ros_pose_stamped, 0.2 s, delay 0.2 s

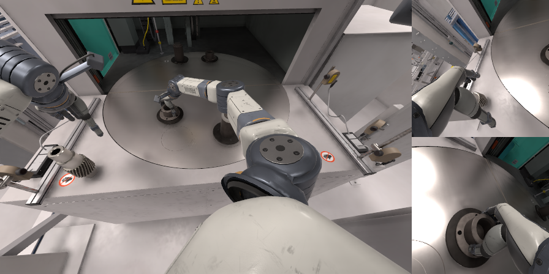R 606 -364 40, -1 -1 -100, 100 0 -1, 67, tips 15 8 125, 21 91 127, 4 91 125, -12 89 122, -28 90 109. L 529 -52 255, 0 0 -100, -100 0 0, 96, tips 15 12 123, 21 -106 124, 4 -106 125, -13 -107 122, -28 -104 102. Camera 89 -58 552, 39 -46 -80, -77 -64 0
right_pose: {position: {x: 0.6059, y: -0.3643, z: 0.0400}, orientation: {x: -0.706, y: -0.709, z: 0.006, w: 0.002}}
right_gripper: {position: 0.0675}
right_thumb: {thumb_x: 0.0153, thumb_y: 0.0084, thumb_z: 0.1249}
right_index: {index_x: 0.0207, index_y: 0.0910, index_z: 0.1269}
right_middle: {middle_x: 0.0037, middle_y: 0.0908, middle_z: 0.1251}
right_ring: {ring_x: -0.0122, ring_y: 0.0887, ring_z: 0.1215}
right_little: {little_x: -0.0280, little_y: 0.0900, little_z: 0.1090}
left_pose: {position: {x: 0.5295, y: -0.0522, z: 0.2553}, orientation: {x: 0.708, y: -0.706, z: -0.001, w: 0.000}}
left_gripper: {position: 0.0960}
left_thumb: {thumb_x: 0.0150, thumb_y: 0.0120, thumb_z: 0.1231}
left_index: {index_x: 0.0211, index_y: -0.1056, index_z: 0.1242}
left_middle: {middle_x: 0.0040, middle_y: -0.1062, middle_z: 0.1253}
left_ring: {ring_x: -0.0126, ring_y: -0.1069, ring_z: 0.1215}
left_little: {little_x: -0.0282, little_y: -0.1044, little_z: 0.1022}

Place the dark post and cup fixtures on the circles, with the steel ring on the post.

right_pose: {position: {x: 0.6070, y: -0.3639, z: 0.0669}, orientation: {x: -0.706, y: -0.708, z: 0.001, w: -0.002}}
right_gripper: {position: 0.0527}
right_thumb: {thumb_x: 0.0180, thumb_y: 0.0518, thumb_z: 0.1142}
right_index: {index_x: 0.0200, index_y: 0.0744, index_z: 0.1280}
right_middle: {middle_x: 0.0046, middle_y: 0.0707, middle_z: 0.1221}
right_ring: {ring_x: -0.0122, ring_y: 0.0885, ring_z: 0.1215}
left_pose: {position: {x: 0.5288, y: -0.0518, z: 0.2559}, orientation: {x: 0.708, y: -0.706, z: 0.000, w: 0.000}}
